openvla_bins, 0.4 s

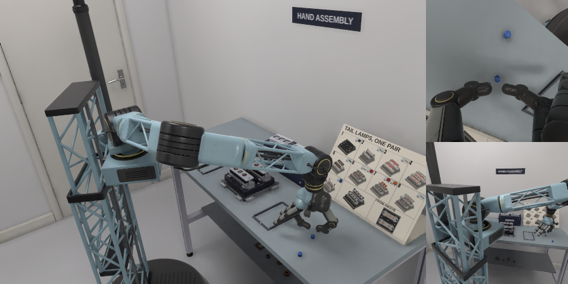R 354 307 1283, 11 88 46, -86 -14 48, 18, tips 0 -22 158, 30 124 157, 0 19 160, -30 122 159. Base. Camera 936, -10 -88 -46

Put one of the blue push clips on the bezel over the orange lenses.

128 132 131 128 128 128 31 128 128 128 128 128 128 128 128 128 128 128 128 128 128 128
